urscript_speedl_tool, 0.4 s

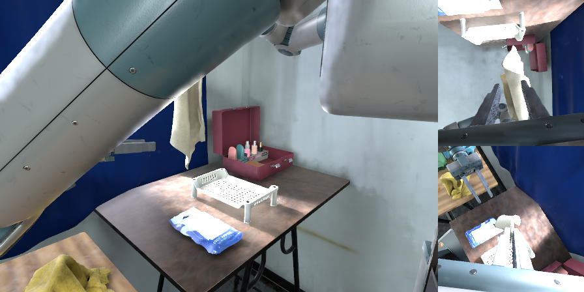R -85 1 843, -34 94 -3, -11 0 99, 6. L -204 197 707, 69 15 71, -72 6 69, 44. Base. Camera 461, 0 27 96, 100 -1 0

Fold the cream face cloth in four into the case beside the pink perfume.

speedl(in_tool([0.019, -0.001, 0.000, -0.14, -0.01, 0.40]), a=5) # right
rq_move(240) # right
speedl(in_tool([-0.005, -0.008, 0.025, 0.01, -0.10, -0.03]), a=5) # left
rq_move(160) # left
set_base([0.000, 0.000, 0.000])
